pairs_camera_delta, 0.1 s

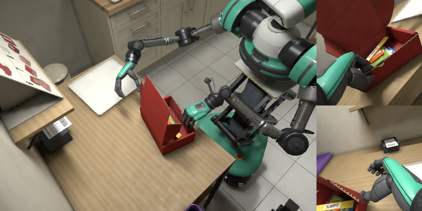R -124 -60 1056, 37 93 6, -90 37 -24, 61, tips 14 10 124, 21 86 125, 4 86 125, -13 86 122, -27 88 109. L 133 75 1063, -23 67 71, 91 -12 40, 0, tips 17 -38 124, 25 -51 125, 5 -50 125, -12 -49 122, -28 -49 110. Base. Camera 1785, -3 -60 -80

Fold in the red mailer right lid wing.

R: position x=+18 y=+1 z=+0 rotation rx=-0.1 ry=+0.0 rz=-0.2 grip=+2 thumb thumb_x=+1 thumb_y=-2 thumb_z=+0 index index_x=+0 index_y=+0 index_z=+0 middle middle_x=+0 middle_y=+0 middle_z=+0 ring ring_x=+0 ring_y=+0 ring_z=+0 little little_x=+0 little_y=+0 little_z=+0 | L: position x=+0 y=+2 z=+5 rotation rx=+0.2 ry=+0.2 rz=-0.2 thumb thumb_x=+2 thumb_y=-28 thumb_z=-13 index index_x=-6 index_y=+15 index_z=-7 middle middle_x=+0 middle_y=+7 middle_z=-4 ring ring_x=+1 ring_y=+4 ring_z=-2 little little_x=+0 little_y=+1 little_z=-1 | base forward=+0 left=+0 turn_left=+0.0
